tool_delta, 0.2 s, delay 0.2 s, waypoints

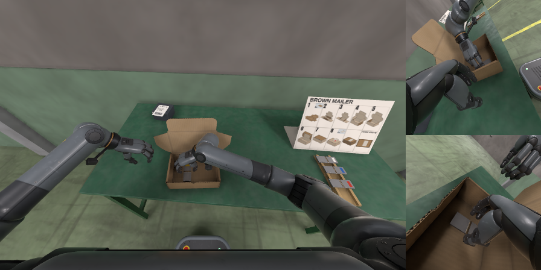R -79 634 320, 0 100 0, -100 0 -2, 52, tips 17 12 124, 27 81 125, 6 81 124, -13 40 67. L -270 524 310, 0 100 0, -96 0 -28, 40, tips 16 -18 124, 26 -75 125, 6 -75 124, -15 -75 121. Base. Head 0 49. Camera 669, 0 75 66, 100 0 0

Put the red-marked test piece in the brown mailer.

R500500450500499500501t500500500i500500500m500500500r500500500 L499500500500500500501t500500500i500500499m500499501r500501500 B500500500 E499500
